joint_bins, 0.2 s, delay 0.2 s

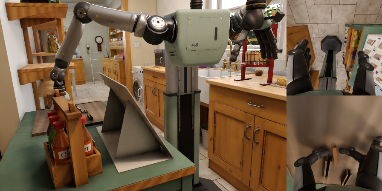R joints 37 117 -141 84 12 28 -36, -133 -724 860, 1 0 -100, -35 94 0, 21, tips 0 -20 128, 23 101 131, 0 19 130, -23 103 129. L joints 128 3 -105 90 -77 38 -94, 484 -41 1175, 0 0 -100, 0 -100 0, 126, tips 0 76 145, 23 -74 147, 0 -74 147, -23 -74 147. Torso joints 780. Base. Camera 1074 -608 1227, -93 27 -23, 29 96 -5

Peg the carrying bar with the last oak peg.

128 128 128 128 128 128 128 21 128 129 127 128 128 128 128 126 127 128 128 128 128 128 128 128 128 128 128 255 128 128 128 128 128 128 128 128 128 128 128 128 128 128 128 128
